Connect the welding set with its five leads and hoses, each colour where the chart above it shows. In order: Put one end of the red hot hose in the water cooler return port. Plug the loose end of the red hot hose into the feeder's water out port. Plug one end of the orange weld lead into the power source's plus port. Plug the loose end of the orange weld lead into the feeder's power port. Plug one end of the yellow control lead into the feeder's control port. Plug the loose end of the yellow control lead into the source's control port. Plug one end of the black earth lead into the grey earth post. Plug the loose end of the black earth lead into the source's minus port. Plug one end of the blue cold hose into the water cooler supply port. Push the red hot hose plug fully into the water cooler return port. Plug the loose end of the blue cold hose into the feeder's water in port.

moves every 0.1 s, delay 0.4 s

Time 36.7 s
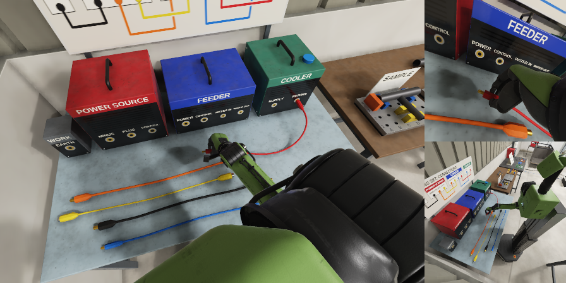C558 R500684357478597507494492599012t516535623i524561625m507561625r490542556e556632268 E467558

R504499502498503501500
R507498505496507502500
R511497508494512502500
R514497509492515502500
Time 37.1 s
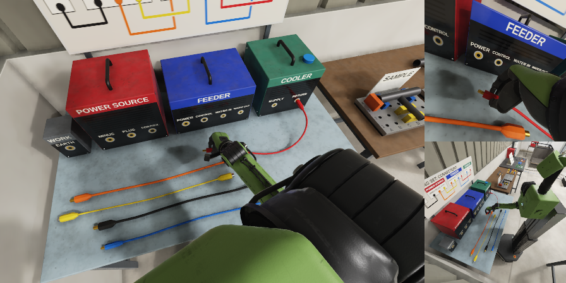C558 R501683357478597507494492599012t516535623i524561625m507561625r490542556e557632268 E467558

R515496510492517502500
R516496510493518502500
R516496510494518502500
R515496509494518502500
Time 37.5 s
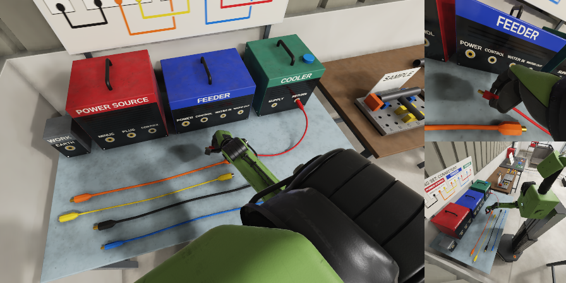C558 R504683359476597503507498600012t516535623i524561625m507561625r490542556e558631270 E467558

R515496509494518501500
R515496510495518501500
R515496509495518501500
R515496508496518501500
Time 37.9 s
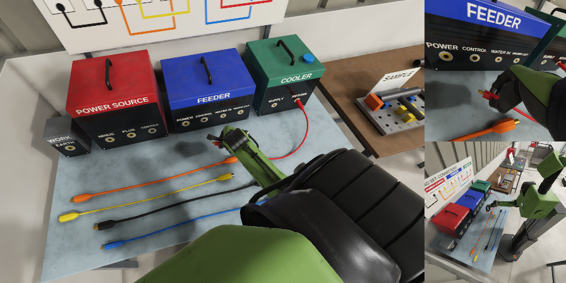C558 R511681363472596500532510594012t515535623i524561625m507561625r490542556e559630276 E467558

R515496508496518501500t505532484r500501499
R514495508497519501500
R514495508497519501500
R514496508497519500500
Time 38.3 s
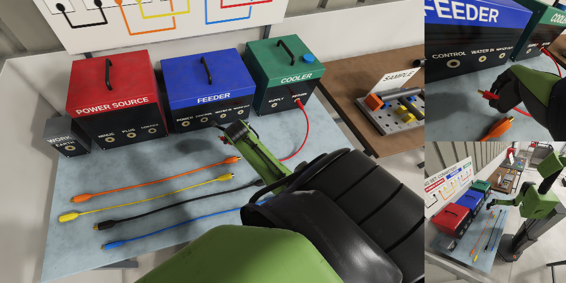C558 R517680367470595500556518581012t515535623i524561625m507562625r490542556e559629282 E467558

R514496508497518500500
R514496509498518500500
R515497510499519500500
R516498512499519500500
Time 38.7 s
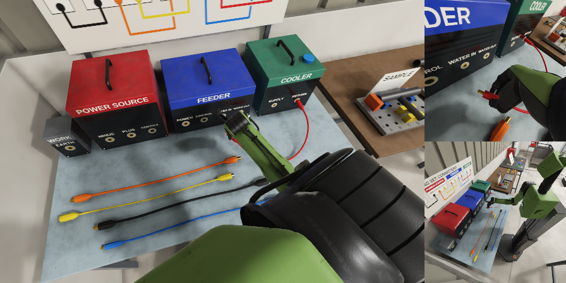C558 R524678371469595504576522562012t516535623i524561625m507561625r490543555e558627287 E467558

R520501517500516499500
R522504523502512499500
R520505522502507499500
R515505516501503499500
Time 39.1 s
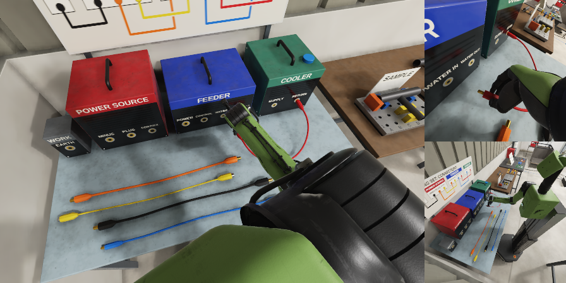C558 R530677375470595510590524538012t516535623i524561625m507562625r490543555e557626292 E467558

R508503509
hold
R501499499
hold
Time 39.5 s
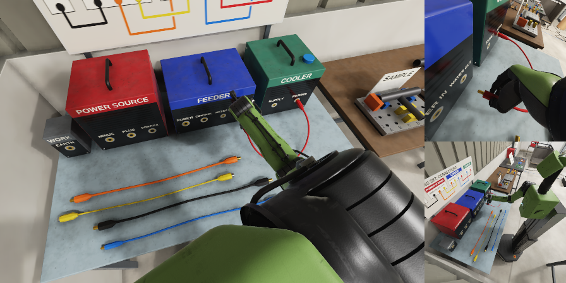C558 R538679383474595516595522524012t516535623i524561625m507561625r490543555e555623299 E467558

hold
R499500505
R498500511500500501500t506532484m498483491
R496500516
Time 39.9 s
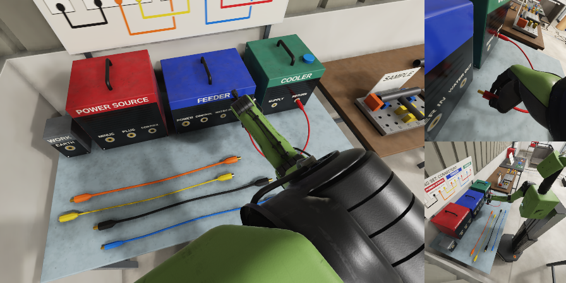C558 R540680385474595517595522524012t516535623i524561625m507561625r490543555e555622301 E467558

R496500518500500501500
R497500517500500501500
R498499514500500501500
R498499511500500501500
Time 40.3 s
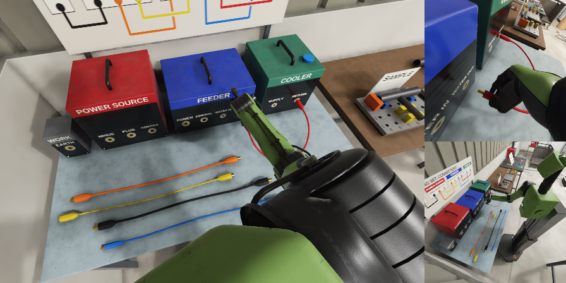C558 R539680388473595517595522524012t516535623i524561625m506561625r490543555e554622303 E467558

R497499509
R498499507500500501500
R499500506
hold
